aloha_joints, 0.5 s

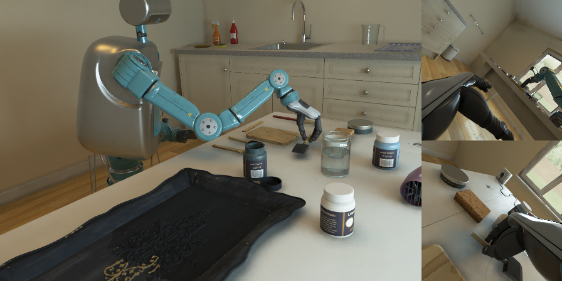R joints 62 12 -15 80 -3 -94 41, 693 -285 795, 1 2 -100, 83 -56 0, 7, tips 15 35 125, 21 57 125, 4 58 125. L joints -21 34 -29 110 11 29 86, 313 91 692, 26 -96 1, -96 -26 -2, 96, tips 15 12 123, 21 -106 124, 4 -106 125. Torso joints 157. Camera 311 -1422 1220, 4 94 -34, 100 -7 -7
[-0.373, 0.590, -0.500, 1.917, 0.186, 0.514, 1.493, 1.00, 0.015, 0.012, 0.123, 0.021, -0.106, 0.124, 0.004, -0.106, 0.125, 1.076, 0.213, -0.268, 1.401, -0.059, -1.642, 0.715, 0.07, 0.015, 0.035, 0.125, 0.021, 0.057, 0.125, 0.004, 0.058, 0.125, 0.157]

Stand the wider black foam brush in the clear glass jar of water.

[-0.372, 0.590, -0.501, 1.916, 0.186, 0.514, 1.493, 1.00, 0.015, 0.012, 0.123, 0.021, -0.106, 0.124, 0.004, -0.106, 0.125, 1.181, 0.237, -0.057, 1.518, 0.093, -1.681, 0.710, 0.00, 0.016, 0.045, 0.122, 0.020, 0.051, 0.123, 0.004, 0.056, 0.125, 0.157]
